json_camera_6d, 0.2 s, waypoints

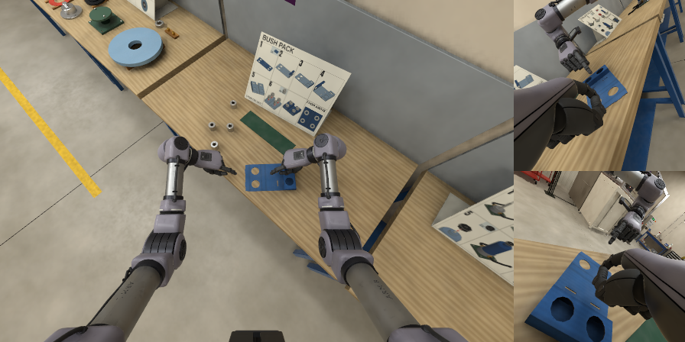R 124 1 827, -18 36 92, -98 -5 -18, 0, tips 33 78 94, 26 110 121, 5 40 64, -11 37 58, -27 36 54. L -153 5 826, 20 35 91, -98 9 18, 0, tips 32 -78 95, 26 -110 121, 5 -40 64, -11 -37 58, -27 -36 54. Base. Head 0 69. Camera 831, 0 -36 -93
{"right": {"position": [0.124, 0.001, 0.827], "rotation": [0.019, 0.933, -0.360, -0.983, -0.049, -0.178], "gripper": 0.000, "thumb": [0.033, 0.078, 0.094], "index": [0.026, 0.110, 0.121], "middle": [0.005, 0.040, 0.064], "ring": [-0.011, 0.037, 0.058], "little": [-0.027, 0.036, 0.054]}, "left": {"position": [-0.153, 0.005, 0.826], "rotation": [0.020, 0.932, -0.361, -0.979, 0.092, 0.182], "gripper": 0.000, "thumb": [0.032, -0.078, 0.095], "index": [0.026, -0.110, 0.121], "middle": [0.005, -0.040, 0.064], "ring": [-0.011, -0.037, 0.058], "little": [-0.027, -0.036, 0.054]}, "base": [0.000, 0.000, 0.000], "head": [-0.001, 1.200]}

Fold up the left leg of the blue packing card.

{"right": {"position": [0.172, -0.001, 0.834], "rotation": [0.019, 0.932, -0.361, -0.986, -0.043, -0.162], "gripper": 0.000, "thumb": [0.033, 0.078, 0.094], "index": [0.027, 0.110, 0.121], "middle": [0.005, 0.040, 0.064], "ring": [-0.011, 0.037, 0.058], "little": [-0.027, 0.036, 0.054]}, "left": {"position": [-0.108, 0.006, 0.833], "rotation": [0.020, 0.932, -0.361, -0.981, 0.089, 0.174], "gripper": 0.000, "thumb": [0.032, -0.078, 0.094], "index": [0.027, -0.110, 0.121], "middle": [0.005, -0.040, 0.064], "ring": [-0.011, -0.037, 0.059], "little": [-0.026, -0.036, 0.054]}, "base": [0.000, 0.000, 0.000], "head": [-0.003, 1.200]}
